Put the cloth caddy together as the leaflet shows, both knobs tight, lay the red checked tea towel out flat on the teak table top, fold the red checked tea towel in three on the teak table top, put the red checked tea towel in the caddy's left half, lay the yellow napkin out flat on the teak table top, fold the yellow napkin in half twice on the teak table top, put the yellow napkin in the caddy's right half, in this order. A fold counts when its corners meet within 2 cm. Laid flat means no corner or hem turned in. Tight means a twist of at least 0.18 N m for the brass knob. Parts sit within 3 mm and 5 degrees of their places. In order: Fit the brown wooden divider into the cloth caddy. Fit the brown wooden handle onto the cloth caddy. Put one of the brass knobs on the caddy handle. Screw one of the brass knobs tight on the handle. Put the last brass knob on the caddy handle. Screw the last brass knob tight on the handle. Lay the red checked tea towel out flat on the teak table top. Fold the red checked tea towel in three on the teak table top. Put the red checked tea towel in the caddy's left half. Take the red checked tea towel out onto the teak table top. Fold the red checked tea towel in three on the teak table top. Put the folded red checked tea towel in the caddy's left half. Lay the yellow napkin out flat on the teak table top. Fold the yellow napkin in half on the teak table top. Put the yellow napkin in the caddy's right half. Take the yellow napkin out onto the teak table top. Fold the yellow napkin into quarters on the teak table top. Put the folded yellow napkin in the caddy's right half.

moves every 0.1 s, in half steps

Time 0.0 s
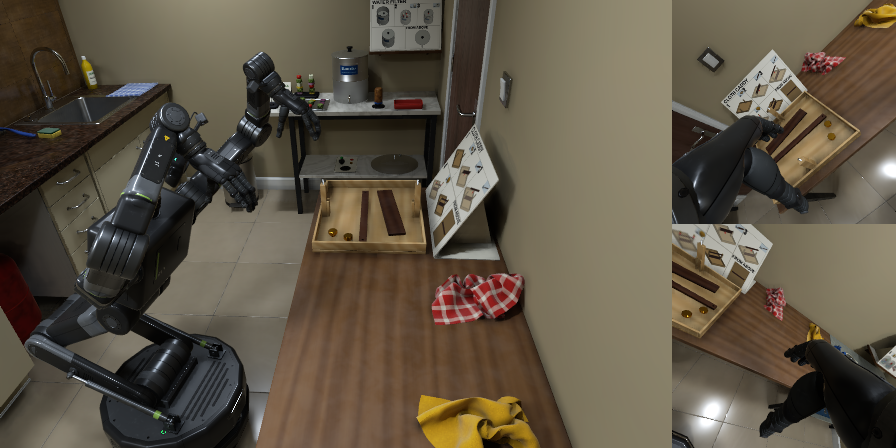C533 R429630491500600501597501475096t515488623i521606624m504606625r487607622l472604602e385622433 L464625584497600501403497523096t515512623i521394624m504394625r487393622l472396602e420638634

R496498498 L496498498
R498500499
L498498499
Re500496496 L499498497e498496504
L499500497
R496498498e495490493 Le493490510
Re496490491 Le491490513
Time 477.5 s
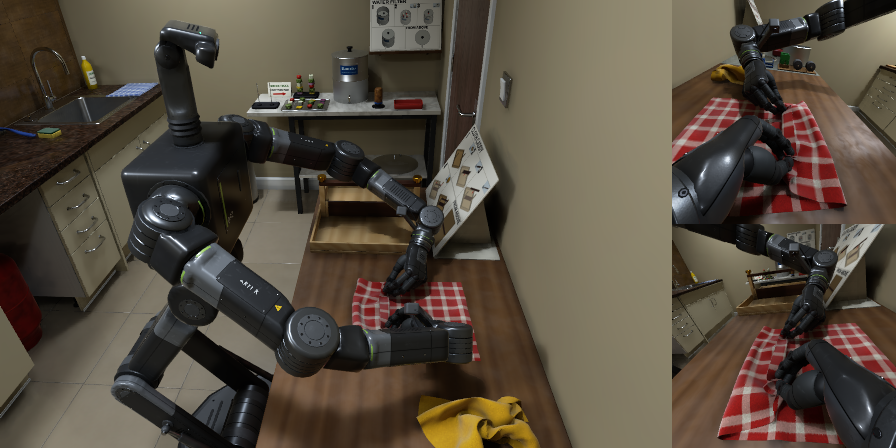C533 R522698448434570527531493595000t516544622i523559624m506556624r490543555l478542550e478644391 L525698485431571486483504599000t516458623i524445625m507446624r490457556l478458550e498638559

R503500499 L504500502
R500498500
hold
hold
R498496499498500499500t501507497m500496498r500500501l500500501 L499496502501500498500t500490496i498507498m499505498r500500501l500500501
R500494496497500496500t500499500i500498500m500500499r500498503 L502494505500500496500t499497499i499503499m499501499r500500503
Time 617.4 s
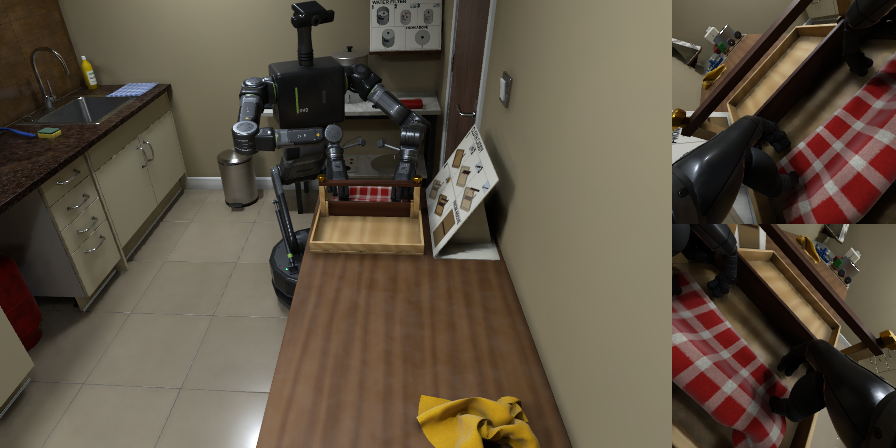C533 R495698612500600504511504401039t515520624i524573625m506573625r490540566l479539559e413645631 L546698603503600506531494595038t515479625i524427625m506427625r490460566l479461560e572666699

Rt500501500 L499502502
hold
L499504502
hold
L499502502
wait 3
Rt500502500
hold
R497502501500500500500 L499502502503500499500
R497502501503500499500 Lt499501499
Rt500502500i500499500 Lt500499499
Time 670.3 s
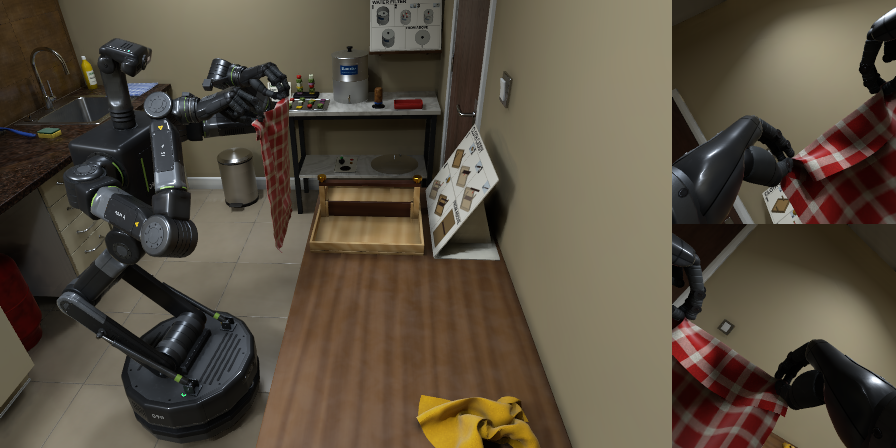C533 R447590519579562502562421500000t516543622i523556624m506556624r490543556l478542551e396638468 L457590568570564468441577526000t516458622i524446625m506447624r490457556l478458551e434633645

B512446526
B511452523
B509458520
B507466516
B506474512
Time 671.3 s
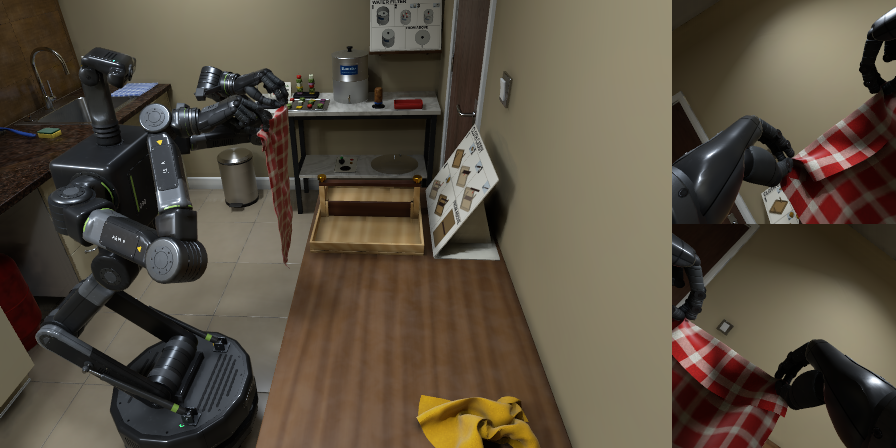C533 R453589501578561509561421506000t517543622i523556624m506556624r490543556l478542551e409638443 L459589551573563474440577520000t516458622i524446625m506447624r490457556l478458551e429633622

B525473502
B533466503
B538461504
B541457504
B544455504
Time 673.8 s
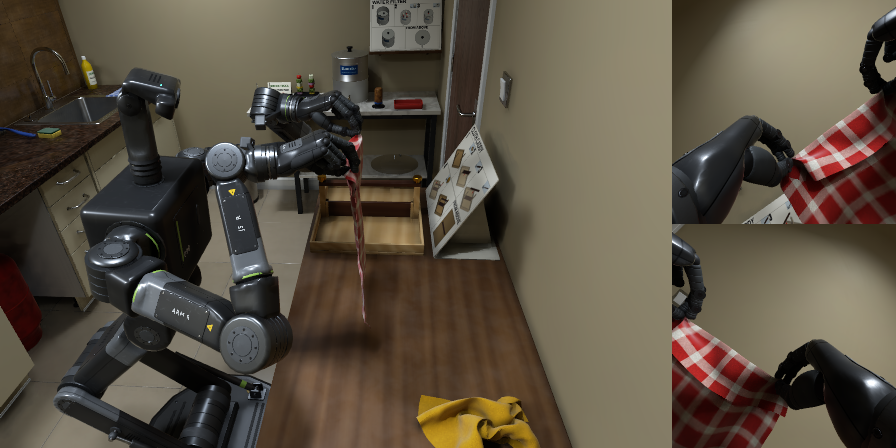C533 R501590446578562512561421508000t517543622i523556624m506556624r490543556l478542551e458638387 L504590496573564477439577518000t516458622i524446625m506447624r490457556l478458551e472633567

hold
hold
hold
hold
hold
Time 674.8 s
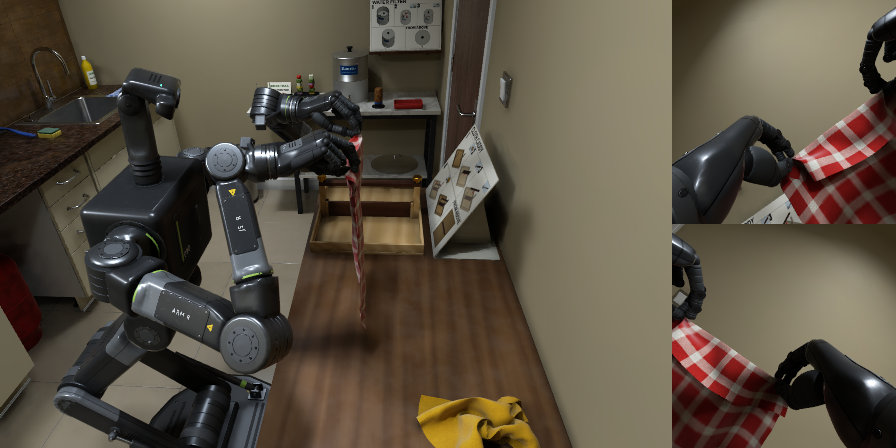C533 R501590446578562512561421508000t517543622i523556624m506555624r490543556l478542551e458638387 L504590496573564477439577518000t516458622i524446625m506447624r490457556l478458551e472633567

hold
hold
hold
hold
hold
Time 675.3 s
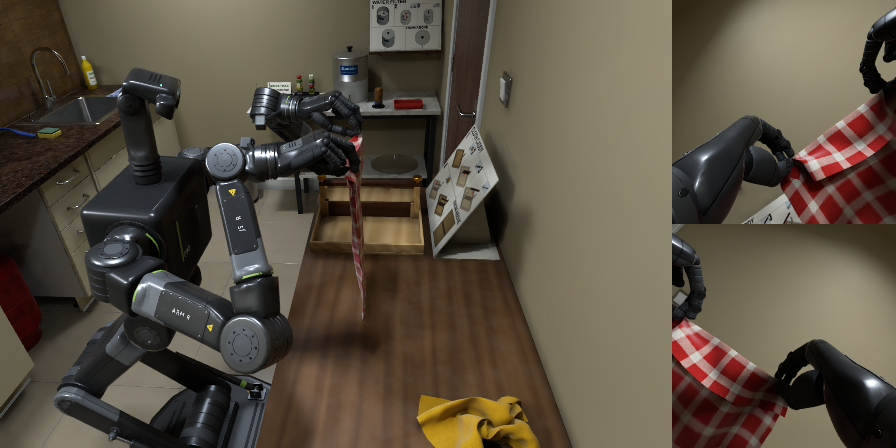C533 R501590446578562512561421508000t517543622i523556624m506555624r490543556l478542551e458638387 L504590496573564477439577518000t516458622i524446625m506447624r490457556l478458551e472633567

hold
hold
hold
hold
hold
hold
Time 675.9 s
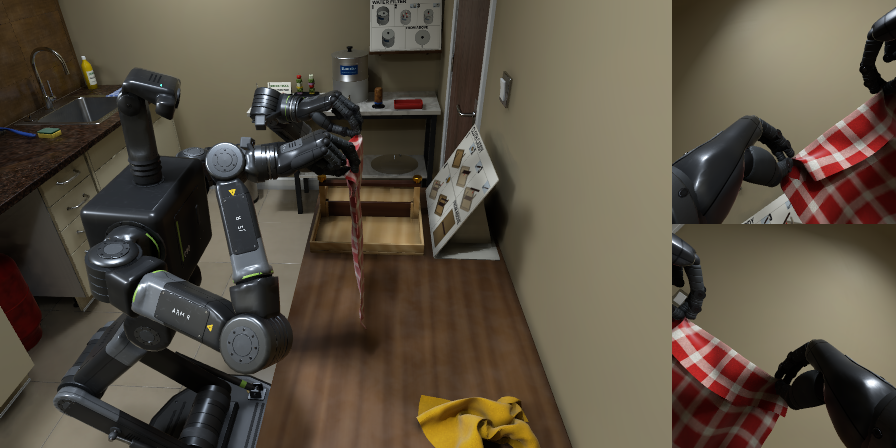C533 R501590446578562512561421508000t517543622i523556624m506555624r490543556l478542551e458638387 L504590496573564477439577518000t516458622i524446625m506447624r490457556l478458551e472633567

hold
hold
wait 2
R506498497 L505498498
R514498494 L514498494
R526498489 L527498492
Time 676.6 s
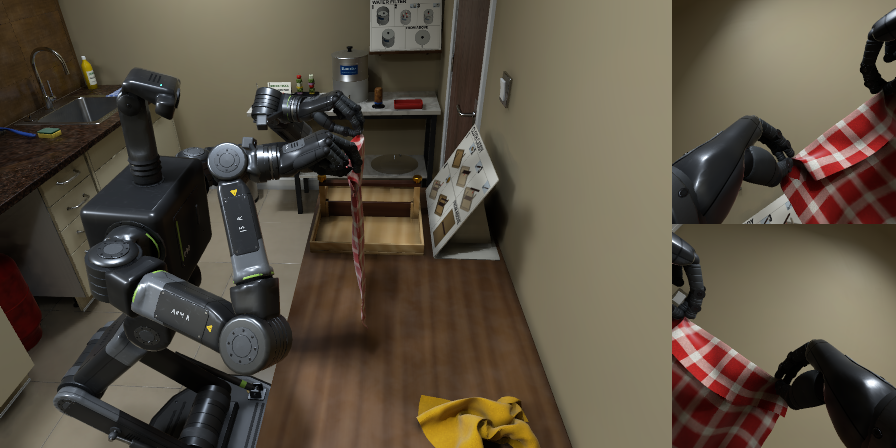C533 R502590445578562512561421508000t517543622i523556624m506556624r490543556l478542551e458639386 L506590496573564477439577518000t516458622i524446625m506447624r490457556l478458551e472633567

R533498488501500498500 L535496489499500497500
R543498486 L542496488
R546498486500500496500 L546500486
R547498484 L548500486499502497500
R547498484 L548502489
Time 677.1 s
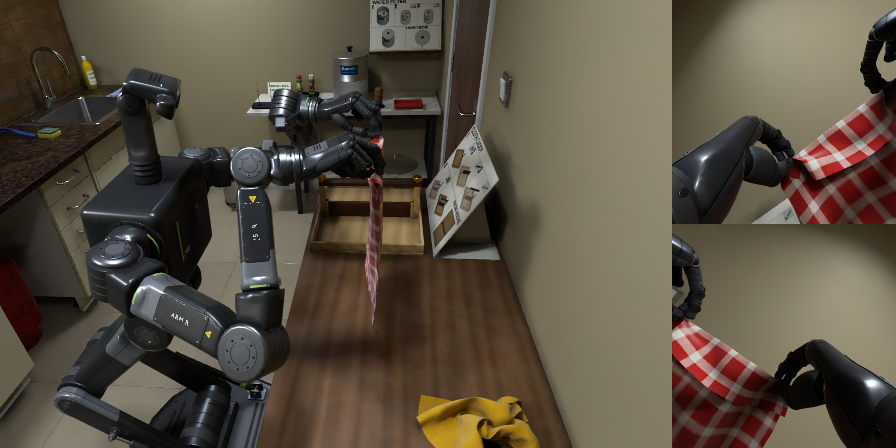C533 R513590442579561512560420508000t517543622i523556624m506555624r490543556l478542551e457642385 L517590492574563477440578518000t516458622i524446625m506447624r490457556l478458551e472636564

R549500485501502498500 L548500489499500497500
R548502486 L549500487497500496500
R548502486499502497500 L549498487
R545502487500500496500 L549500487499500497500
R545502487 L548500486499500497500
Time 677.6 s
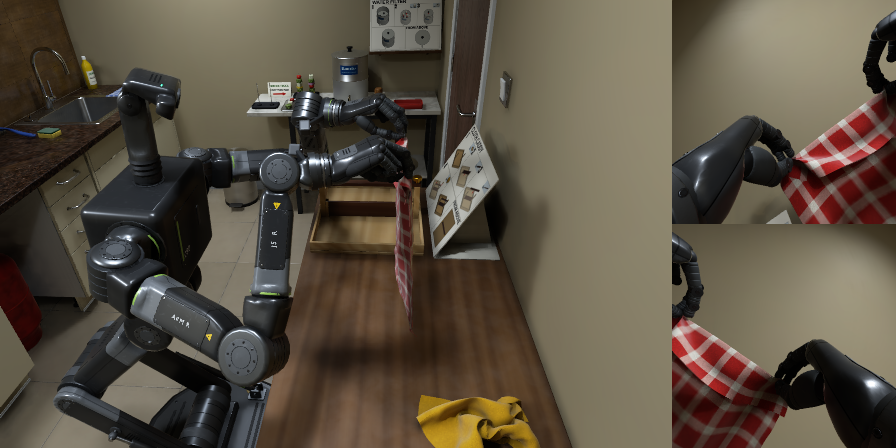C533 R526591438580559511559420507000t517543622i523556624m506555624r490543556l478542551e456644385 L530590489575562476441579518000t516458622i524446625m506447624r490457556l478458551e473638561

R545502487 L546502486499502497500e503502490
R547500488499502497500 L545502487
R546500490 L545500487499500497500
R546500490 L548502486497500496500
R547500488501500498500 L548502486
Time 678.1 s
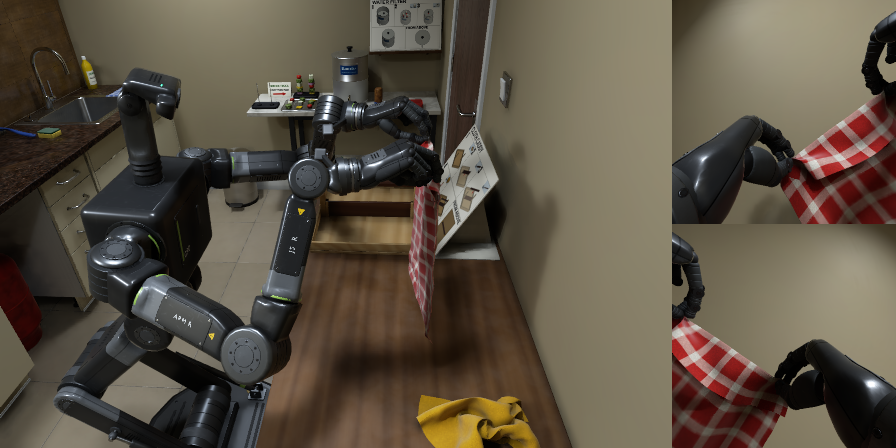C533 R538592435580559511558419507000t517543622i523556624m506555624r490543556l478542551e457645387 L542591486576560475442580518000t516458622i524446625m506447624r490457556l478458551e474638557

R546502490 L548504489499500497500
R545504492e504496505 L546504490
R544508494 L544508494
R547512493501500498500 L545512496
R547516495 L547516497
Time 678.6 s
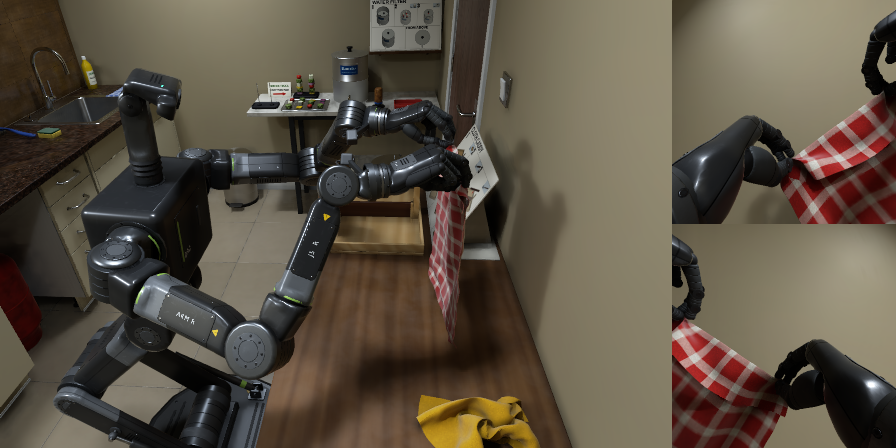C533 R550594433581558511558419507000t517543622i523556624m506555624r490543556l478542551e458644389 L555593483576559475443580517000t516458622i524446625m506447624r490457556l478458551e476638553

R548520498 L548520498
R544520498 L544518498e501498489
R538516497 L537516499
R528510499 L527510500
R518508500 L520508501
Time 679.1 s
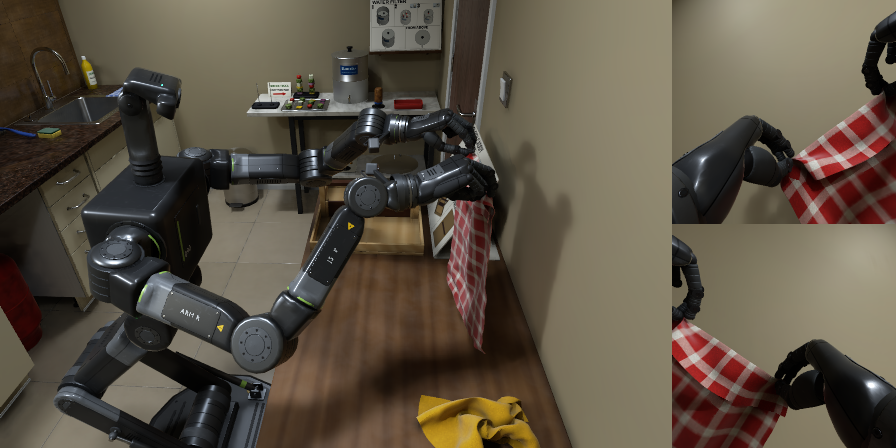C533 R561599432581558511558418506000t517543622i523556624m506555624r490543556l478542551e460644392 L566598483576559475443580517000t516459622i524446625m506447624r490457556l478458551e476638550

R508502502 L511502501
hold
R497498501
hold
hold
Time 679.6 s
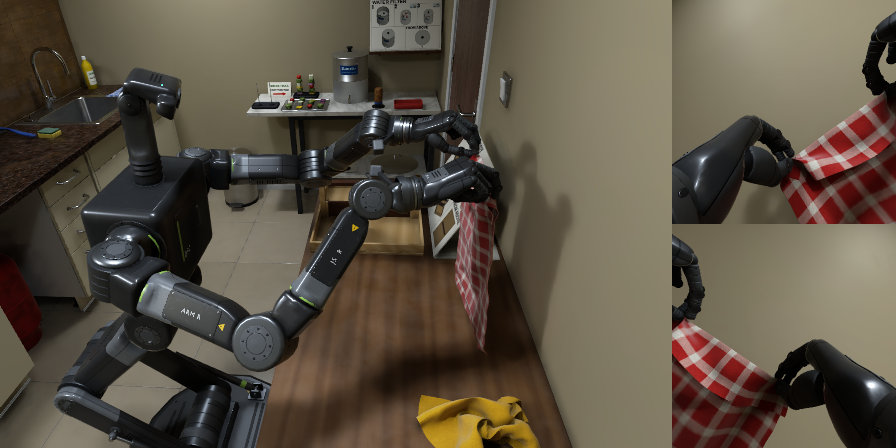C533 R562599432581558511557418506000t517543622i523556624m506555624r490543556l478542551e460644393 L567599483576559475443581517000t516459622i524446625m506447624r490457556l478458551e476638550

hold
hold
hold
hold
R497496501
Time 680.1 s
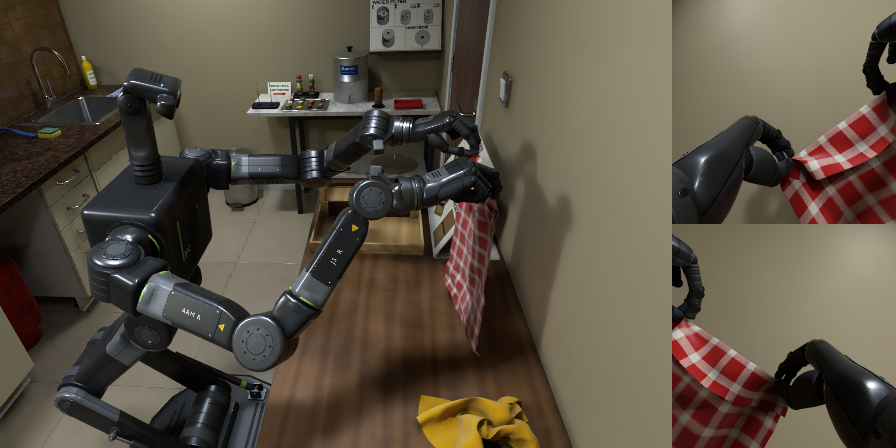C533 R563600432581558511557418506000t517543622i523556624m506555624r490543556l478542551e460645393 L567599483576559475443581517000t516459622i524446625m506447624r490457556l478458551e476638550

hold
hold
hold
hold
hold
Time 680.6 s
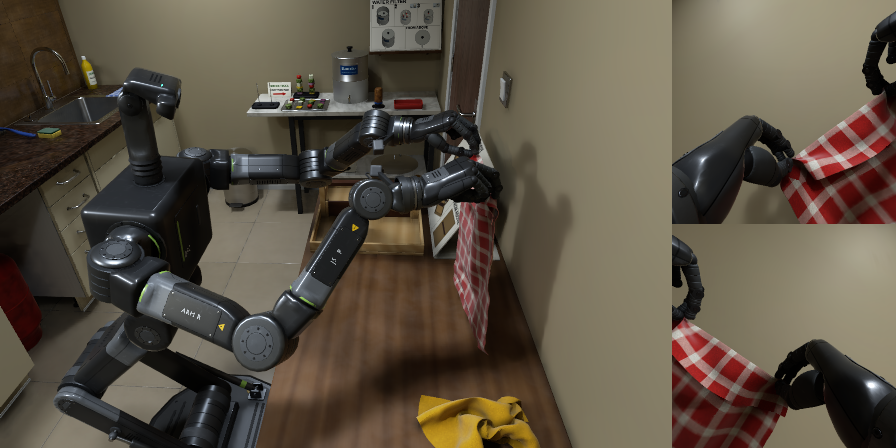C533 R563599432581558511557418506000t517543622i523556624m506555624r490543556l478542551e460644393 L567599483576559475443581517000t516459622i524446625m506447624r490457556l478458551e476638550

hold
hold
hold
hold
hold
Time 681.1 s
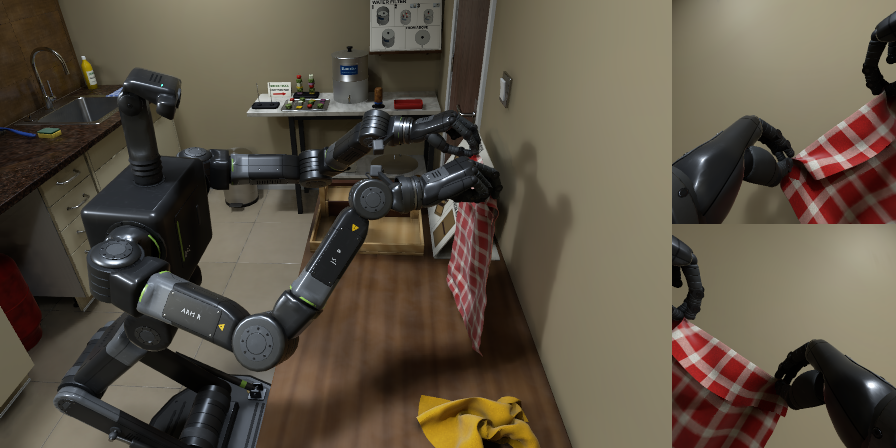C533 R563599432581558511557418506000t517543622i523556624m506555624r490543556l478542551e460644393 L567599483576559475443581517000t516459622i524446625m506447624r490457556l478458551e476638550

hold
hold
hold
hold
hold
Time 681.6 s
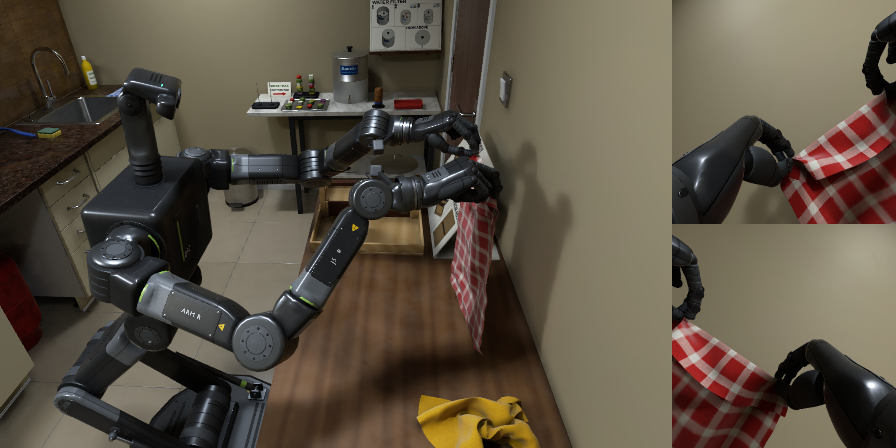C533 R563599432581558511557418506000t517543622i523556624m506555624r490543556l478542551e460644393 L567599483576559475443581517000t516459622i524446625m506447624r490457556l478458551e476638550

hold
hold
hold
hold
hold
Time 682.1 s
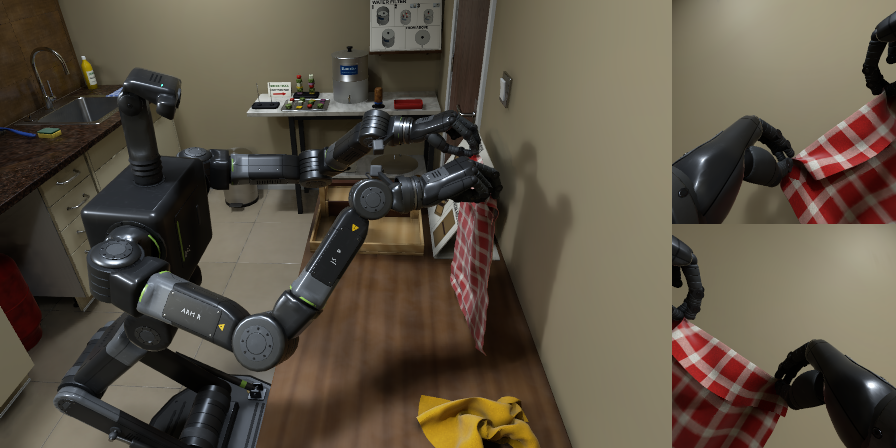C533 R563599432581558511557418506000t517543622i523556624m506555624r490543556l478542551e460644393 L567599483576559475443581517000t516459622i524446625m506447624r490457556l478458551e476638550

hold
hold
hold
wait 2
R497504501 L497502501
R496510500499500502500 L495510502501500503500
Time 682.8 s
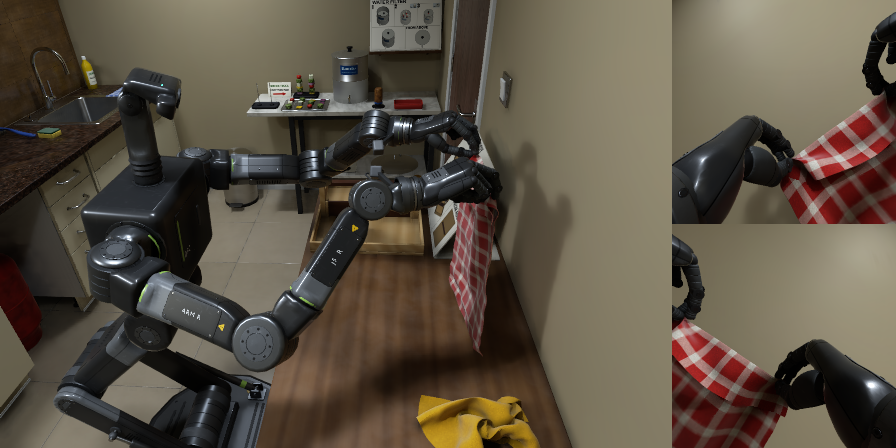C533 R563600432581558511557418506000t517543622i523556624m506555624r490543556l478542551e460645393 L567599483576559475443580517000t516458622i524446625m506447624r490457556l478458551e476639550

R495520502 L492520503
R493526501498500504500 L490524502503500504500
R488530501 L487528502503500504500
R484528501500500504500 L483528502
R479528501500500504500 L478528504500500504500
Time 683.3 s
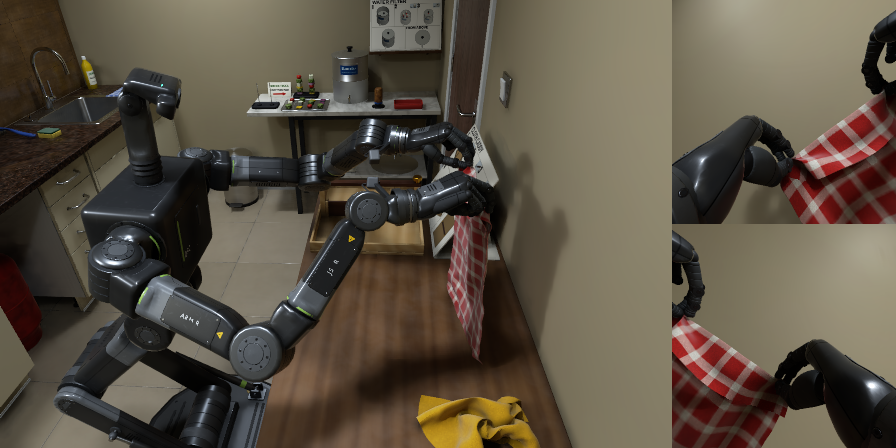C533 R560607432579560511560420507000t517543622i523556624m506555624r490543556l478542551e458649391 L565606483575562476441579519000t516458622i524446625m506447624r490457556l478458551e475643552

R476524503 L473524504500500504500
R470524505500500504500 L469522507502500505500
R466522505500500504500 L467522507
R464522504 L465524507503500504500
R464522504498500504500 L464524504503500504500
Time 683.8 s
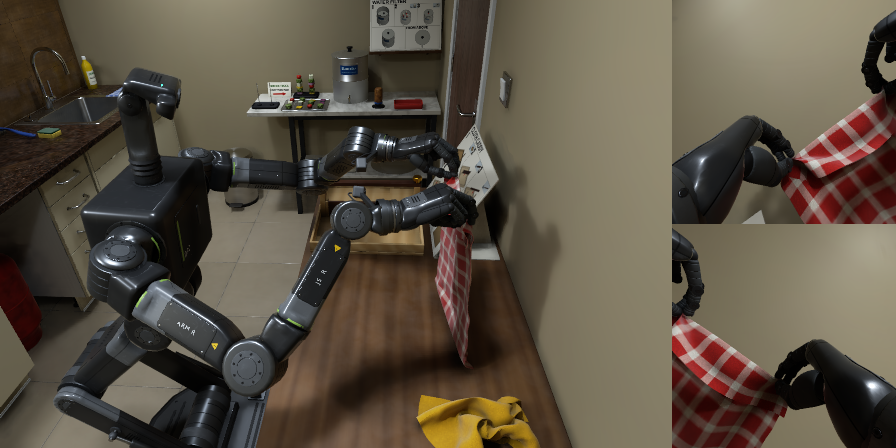C533 R553614433577562510562422507000t517543622i523556624m506555624r490543556l478542551e455655389 L557613484572565476438576519000t516458622i524446625m506447624r490457556l478458551e473648556

R464524504500500504500 L464524504502500505500
R464524504500500504500 L467524503e491514518
R467524503500500504500 L468526501501500503500
R469526504498500504500e484514483 L469526504501500503500
R469526504498500504500 L470528502502502505500
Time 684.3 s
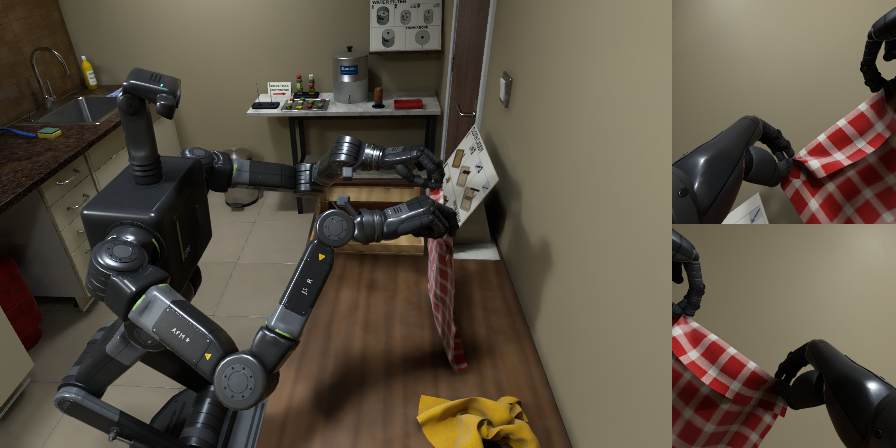C533 R545621434575565510565424508000t517543622i523556624m506555624r490543556l478542551e451660385 L549620485570567477436574520000t516458622i524446625m506447624r490457556l478458551e471653560

R469528504500500504500 L470526502
R470524505500500504500 L470524500501500503500
R473524504 L470526502501500503500
R473524504498500504500 L471526503503500504500
R472526506500500504500 L470526505
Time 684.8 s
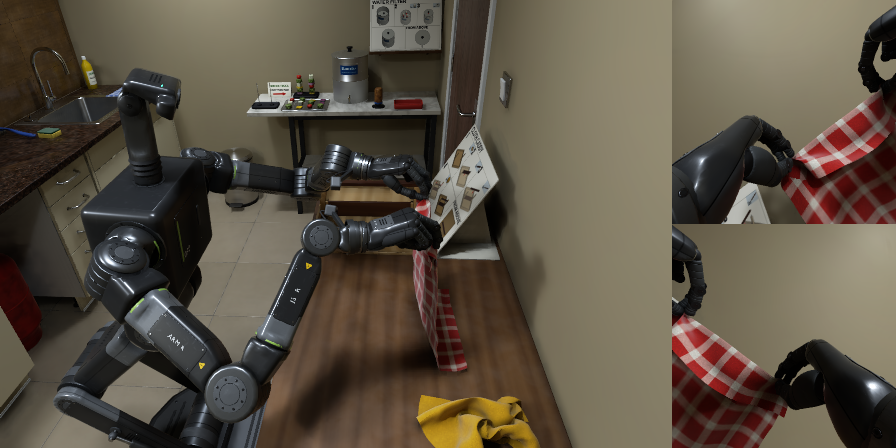C533 R538628435573567509567426508000t517543622i523556624m506555624r490543556l478542551e447664383 L542627485568569477434572521000t516458622i524446625m506447624r490457556l478458551e468658562

R470526505 L470524505501500503500
R470526505500500504500 L470524505500500504500
R473524504 L474520502
R476522503 L475520500501500503500
R478518502499500502500 L479516501
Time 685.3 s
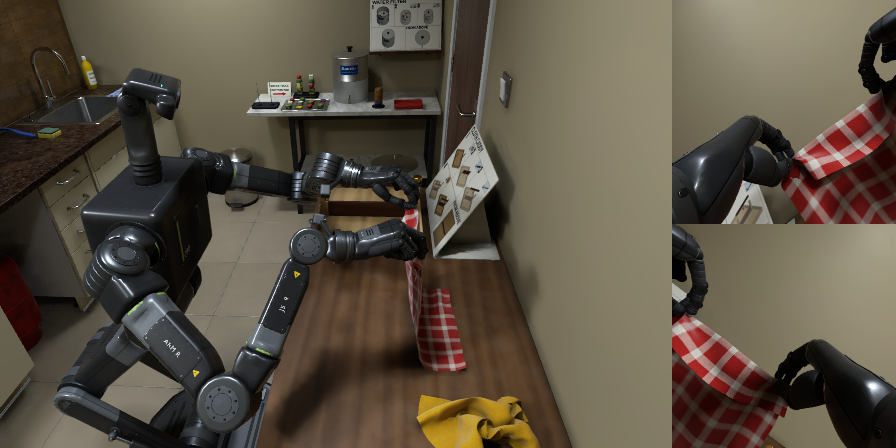C533 R532635436572569509569428508000t517543622i523556624m506555624r490543556l478542551e443669381 L536633486567571478432570521000t516458622i524446625m506447624r490457556l478458551e465662565

R484512501 L485512503501500503500
L492506503
hold
hold
hold
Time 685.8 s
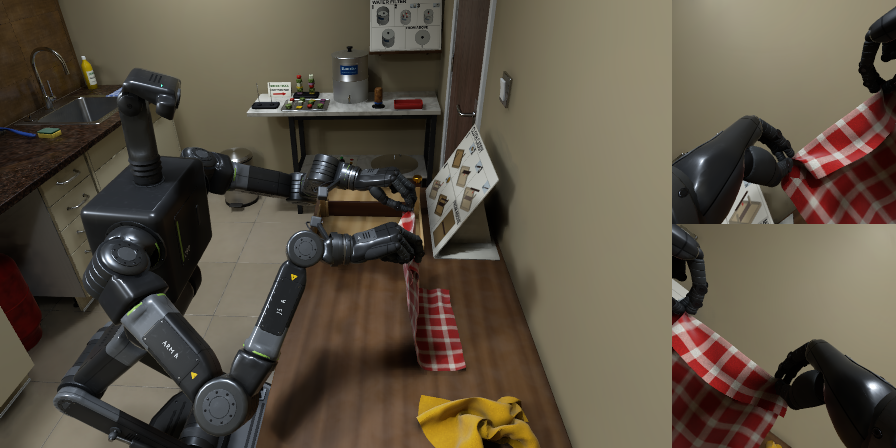C533 R530636436571570509569428508000t517543622i523556624m506555624r490543556l478542551e441670380 L535635486566572478431570521000t516458622i524446625m506447624r490457556l478458551e464663565

hold
hold
hold
R499498502
R501498503 L502498501 B498500500
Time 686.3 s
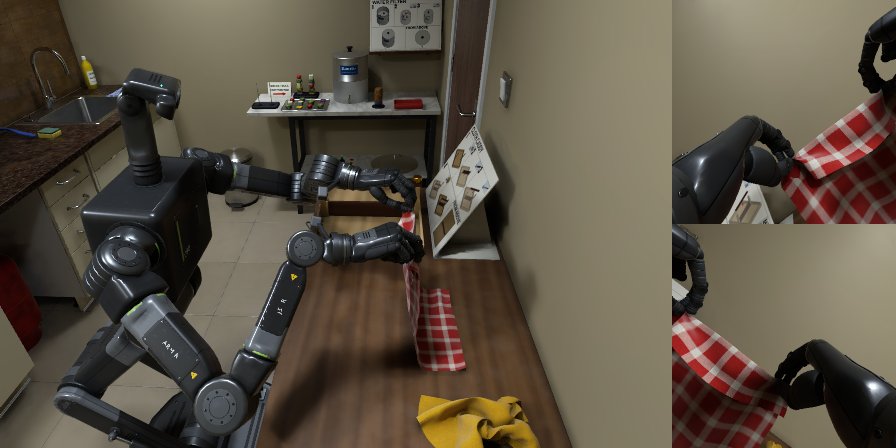C533 R531636436571570509569428508000t517543622i523556624m506555624r490543556l478542551e441670380 L535635486566572478431570522000t516458622i524446625m506447624r490457556l478458551e464663565

R505498503 L506498501 B497500500
R506496501 L506496501 B495499500
R511496501 L510496503 B494499499
R513498500 L512496502 B492499499
R520496501 L519498503e504490500 B491499499
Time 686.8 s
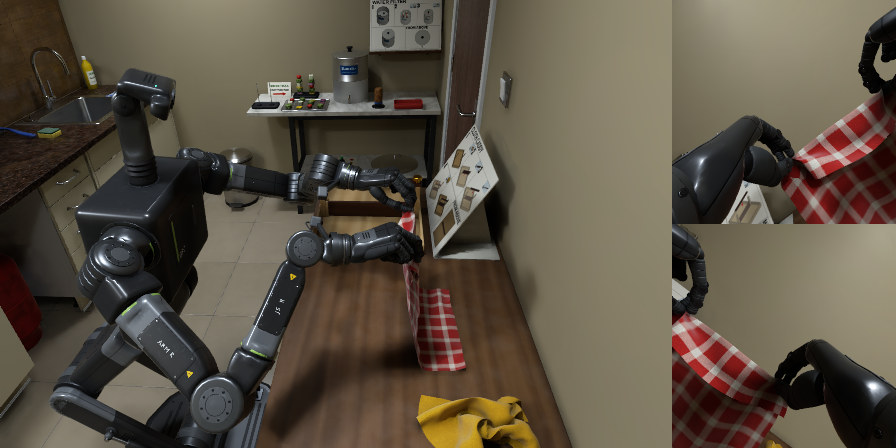C533 R530636435571570509569428508000t517543622i523556624m506555624r490543556l478542551e440670381 L535634486566572478431570522000t516458622i524446625m506447624r490457556l478458551e462662565

R521498502 L521498502 B490499500
R523496503500498500500 L523498503 B489499500
R526500502 L526496502 B487499499
R528496503 L528496503 B487499499
R528496503 L529496501501498498500 B486499499
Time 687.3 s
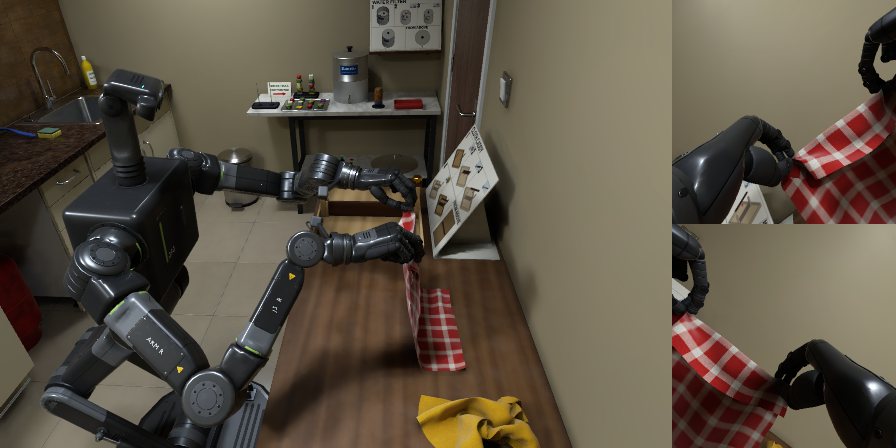C533 R531636436571570509569428508000t517543622i523556624m506555624r490543556l478542551e436668384 L535634486566572478432570522000t516458622i524446625m506447624r490457556l478458551e457661564

R532498503 L530498502 B485499499
R535500502 L532498503 B484499499
R533496501 L532498503 B484498499
R535496502 L534498504 B484498499
R535498502 L535498502 B484498499
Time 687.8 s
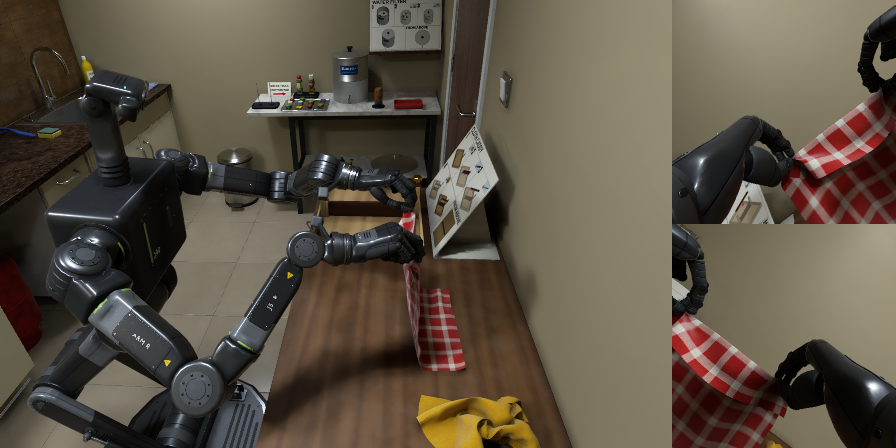C533 R531636436571570509569428508000t517543622i523556624m506555624r490543556l478542551e430666387 L535635486566572478432570522000t516458622i524446625m506447624r490457556l478458551e450659561

R535498502 L535496502 B484499499
R535496502 L535496502 B484499499
R534496504 L532498503 B484498499
R534496504e514482512 L531498505 B484498499
R531498501 L530498502 B484499499
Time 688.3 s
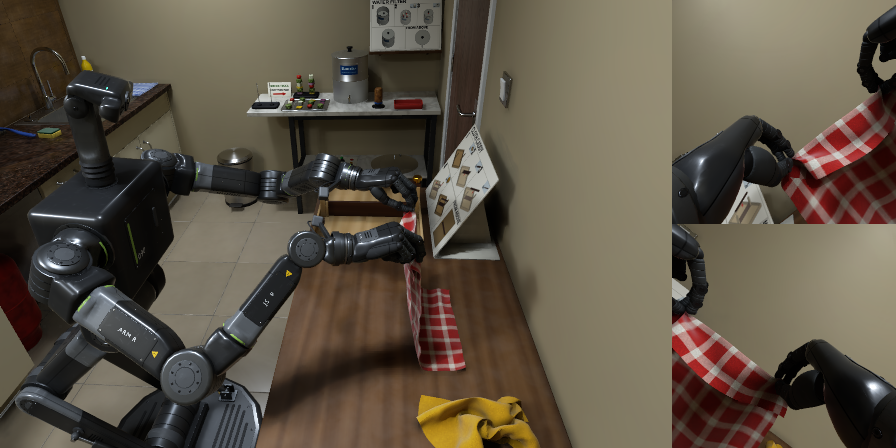C533 R531636436571570509569429508000t517543622i523556624m506555624r490543556l478542551e425663391 L535635486566572478432570522000t516458622i524446625m506447624r490457556l478458551e443657558

R529496501501498498500 L530496502 B485499499
R529498504 L529498504498498499500 B486499499
R529498501 L528496503 B488499499
R526498502 L526498502e508484493 B489499499
R521498502 L521498502 B489499499
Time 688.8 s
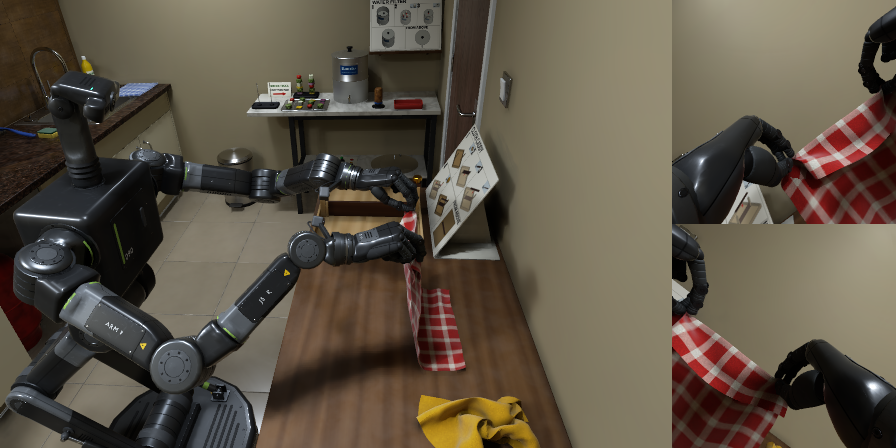C533 R531636436571570510569428508000t517543622i523556624m506555624r490543556l478542551e421659394 L536635486566571478432570521000t516458622i524446625m506447624r490457556l478458551e438654555

R520498501 L519498503 B490499499
R513494500 L512494502 B492499499
R512496502 L513496500 B493499500
R512500502 L512500499 B494499500
R506498501 L506498501 B496500500
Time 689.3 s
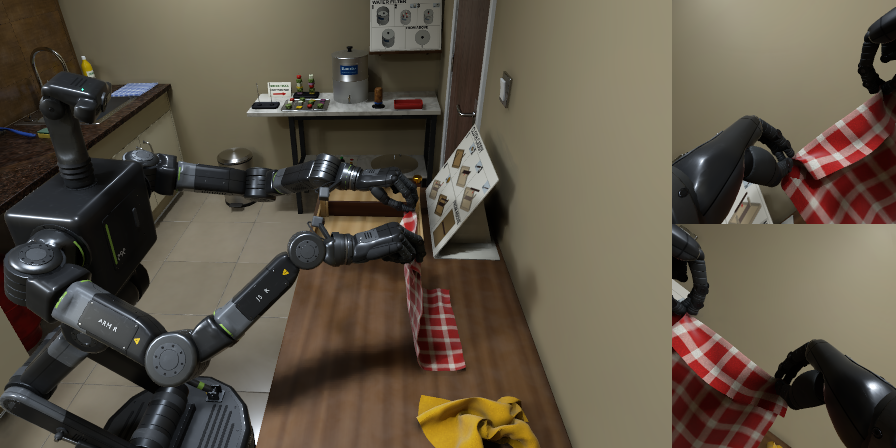C533 R531636436571570509569428508000t517543622i523556624m506555624r490543556l478542551e418657396 L536635486566571478432570522000t516458622i524446625m506447624r490457556l478458551e435652553

R503496499 L502496501
hold
hold
hold
hold
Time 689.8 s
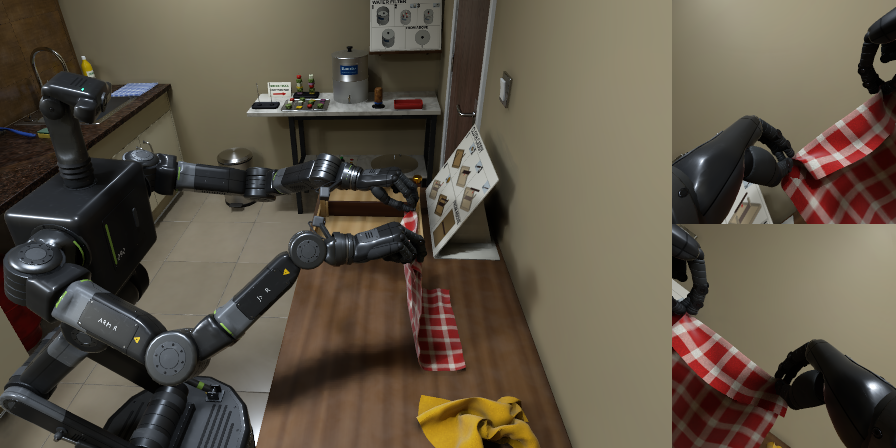C533 R532636436571570509569428508000t517543622i523556624m506555624r490543556l478542551e418657397 L536634486566571478432570522000t516458622i524446625m506447624r490457556l478458551e435651553

hold
hold
L499498502
hold
hold
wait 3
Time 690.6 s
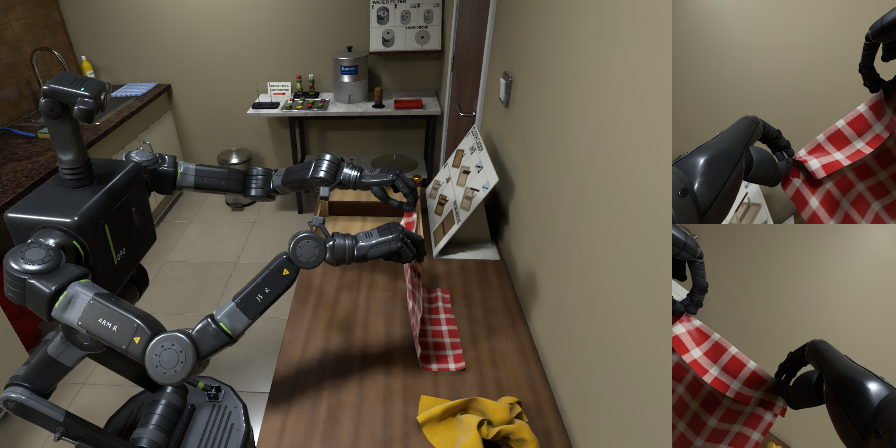C533 R531636436571569509569428508000t517543622i523556624m506555624r490543556l478542551e418657397 L536634487566571478432570521000t516458622i524446625m506447624r490457556l478458551e435651553

R493502501 L493502501
R488506501499500502500 L488508501
R482512500 L484514501501500503500
R477516501500500504500 L479518501
R472522501 L474522502503500504500
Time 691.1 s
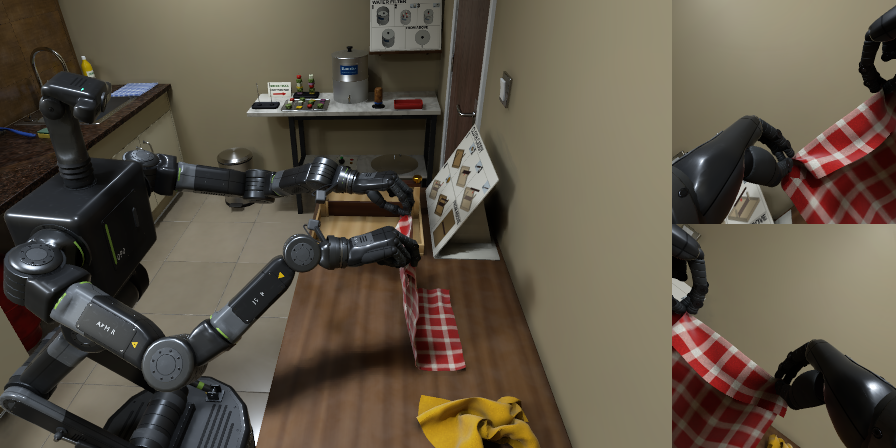C533 R528639436570571509570429508000t517543622i523556624m506555624r490543556l478542551e416659395 L533638487565572478431569522000t516458622i524446625m506447624r490457556l478458551e434654555

R471522503500500504500 L471526503502500505500
R471524503500500504500 L469526504502500505500
R471522503500500504500 L469526504
R470524500500500504500 L471524503503500504500
R470524502500500504500 L472524501502500505500
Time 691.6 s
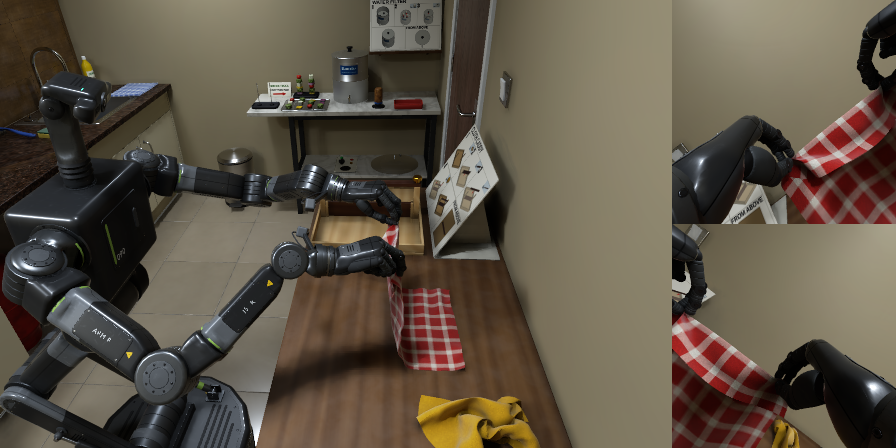C533 R521645436567573509573432508000t517543622i523556624m506555624r490543556l478542551e412665393 L526645487563575479429566523000t516458622i524446625m506447624r490457556l478458551e431659558

R470526502500500504500 L472526501502500505500
R471526503500500504500 L472526501502500505500
R471524503497500505500 L471524503
R471524503497500505500 L470524502503500504500
R469524504500498504500 L470526502502500505500
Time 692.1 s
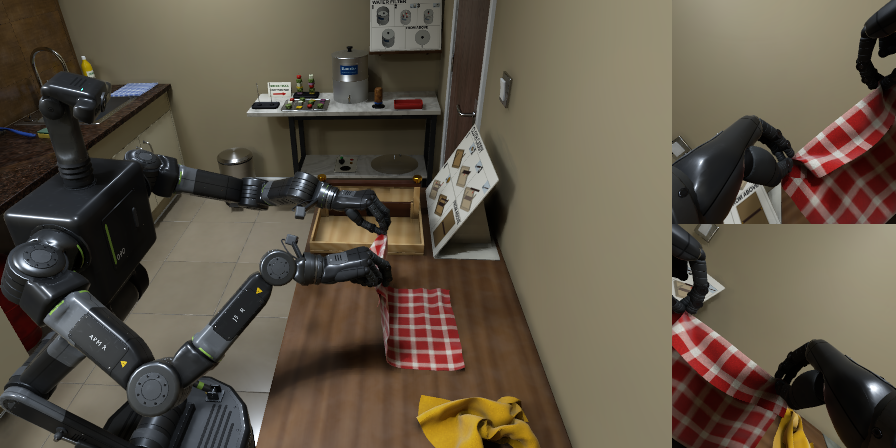C533 R514652437565576508575435509000t517543622i523556624m506555624r490543556l478542551e408670390 L519652488560578480426563524000t516458622i524446625m506447624r490457556l478458551e428663561

R469524504500500504500 L470526502502500505500
R470524502500500504500 L470524502
R470524505500500504500 L470524502503500504500e488510514
R470524505500500504500 L470524500502500505500
R469524504499500506500 L472524501502500505500
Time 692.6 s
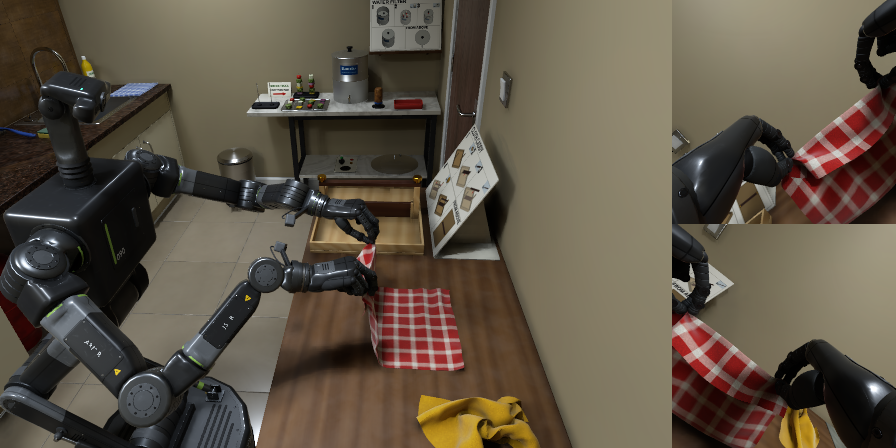C533 R507659438562578508578438509000t517543622i523556624m506555624r490543556l478542551e404674389 L512659488557580481424560524000t516458622i524446625m506447624r490457556l478458551e424667565

R470524502499500506500 L471526503502500505500
R471524503499500506500 L471524503502500505500
R471524503499500506500 L470526502502500505500
R471526503499500506500e484510487 L470526502502500505500
R469526504499500506500 L471528503502500505500
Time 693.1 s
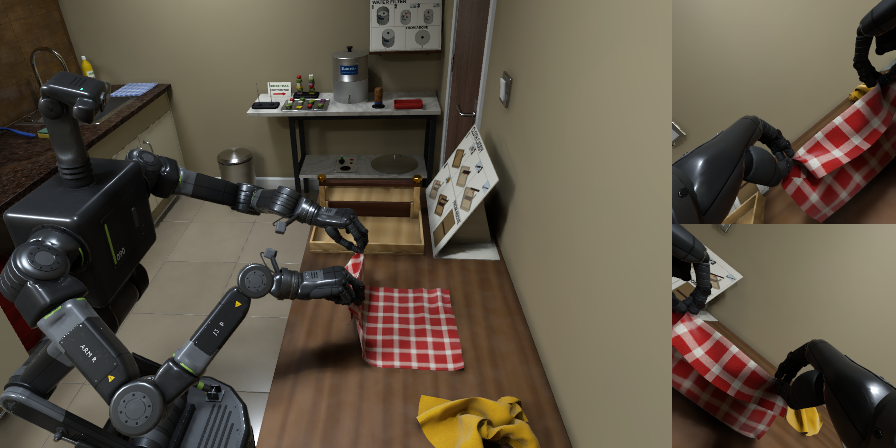C533 R500666439557582508581442509000t517543622i523556624m506555624r490543556l478542551e400678386 L505666489553583482421556525000t516458622i524446625m506447624r490457556l478458551e421671567

R471526503499500506500 L471526503502500505500
R471528503499500506500 L471526503503500506500
R471528503500500504500 L470526502503500506500
R469528504500498504500 L470526502502500505500
R470526502499498506500 L470526502502500505500t501489496
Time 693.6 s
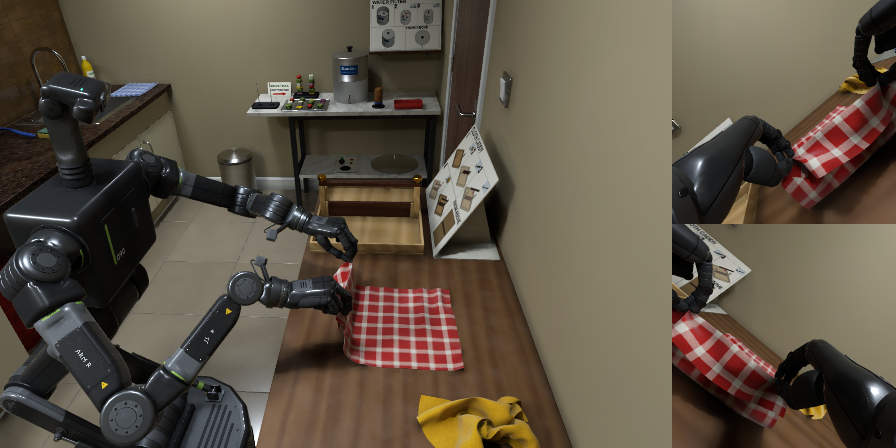C533 R492674439554584508583446510000t517543622i523556624m506555624r490543556l478542551e395681385 L498673490549586484418552526000t516458622i524446625m506447624r490457556l478458551e417674569

R470524502499500506500 L470522505502500505500
R470524505499500506500 L470524505502500505500e488504514
R470522505499500506500 L470522505502500505500i498507498
R470520505499500506500 L469522504502500505500
R469520504499500506500 L469520504503500506500m500505498
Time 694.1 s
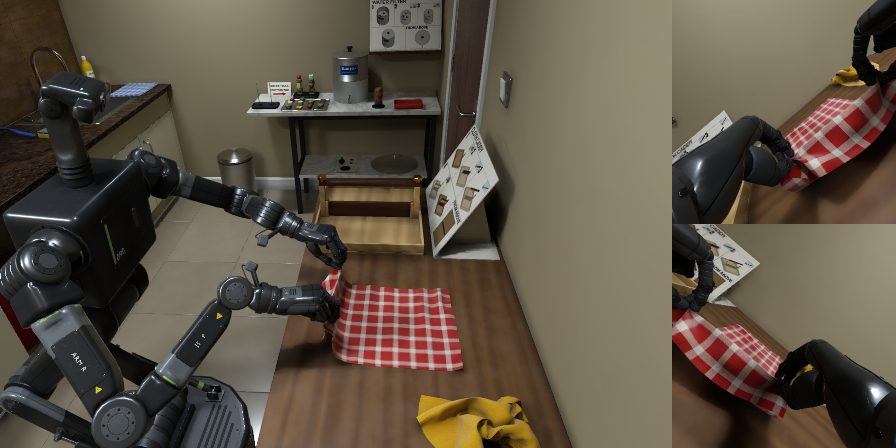C533 R485680440549587507586451510000t517543622i523556624m506555623r490543556l478542551e390684383 L490680491545588485416547527000t515459623i523447625m506447624r490457556l478458551e414676572

R469520504499500506500 L469518504503500506500t501488496
R469516504499500506500 L468516501502500505500i499507497m500506498
R468516506500500509500 L468516501503500508500i499508497
R466512505500500509500 L465512502503500508500t501487495
R464510504500500509500 L462510503504500509500i498508497m499506497
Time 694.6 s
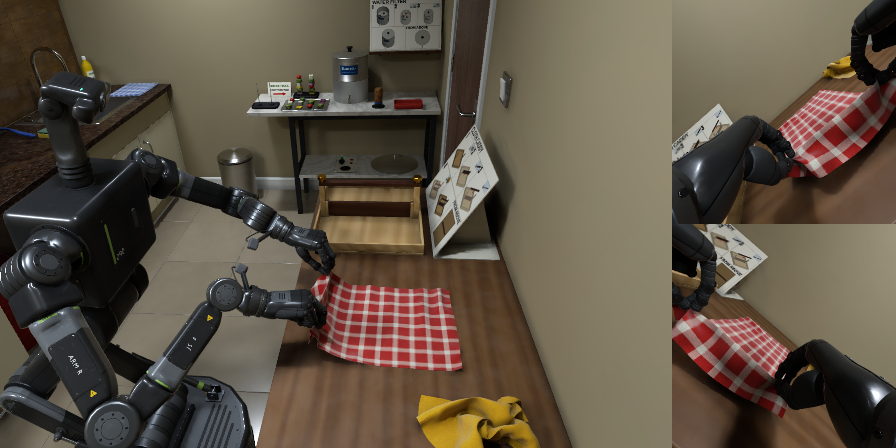C533 R477684441543590506589456510000t517543622i523556624m506555623r490543556l478542551e387686382 L482684491540591487413542527000t516458623i524447625m506447624r490457556l478458551e411678574

R462508503499500511500 L461510502504500509500
R463508506499500511500 L462508503503500511500
R463508506499500511500e495498493 L461506505503500511500
R461508505499500511500 L461506505503500511500
R461504502497500510500 L460506504504500509500
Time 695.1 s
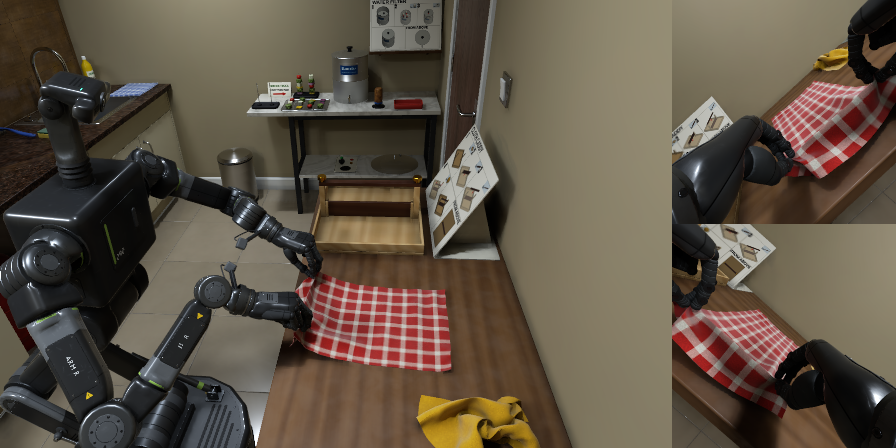C533 R468687442535593505593464511000t517543622i523557624m506555623r490543556l478542551e385686381 L473687492532594490410533529000t515458623i524447625m506447624r490457556l478458551e410679575

R461504502497500510500 L461504502503500508500
R461504505499500511500 L462504503503500508500e499496506
R461504505500500509500 L464504504503500511500
R464502504500500509500 L467502503504500509500
R468502501498500508500 L470502502503500508500
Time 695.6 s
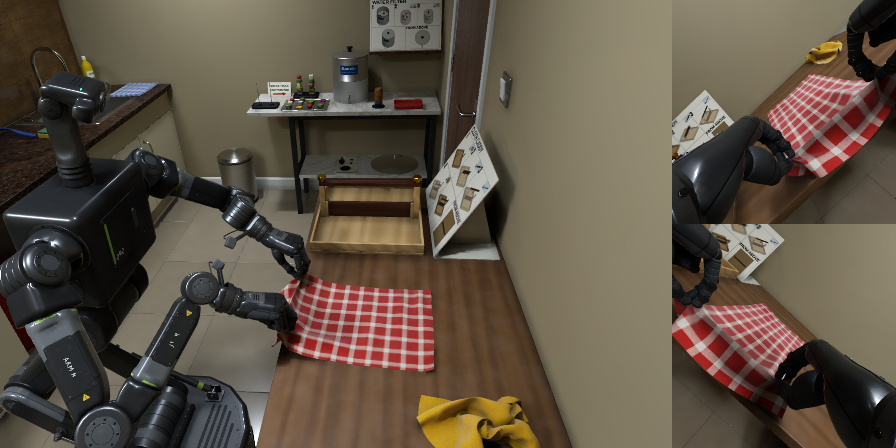C533 R459689443528596504595472511000t517543622i523557624m506555623r490543556l478542551e383687380 L464688493525597493408526529000t515458623i524447625m506447624r490457556l478458551e409678576

R476500503499500506500 L474502502502500505500
R482500504500500504500 L480502503502500505500
R489498503
L496498500
hold
hold
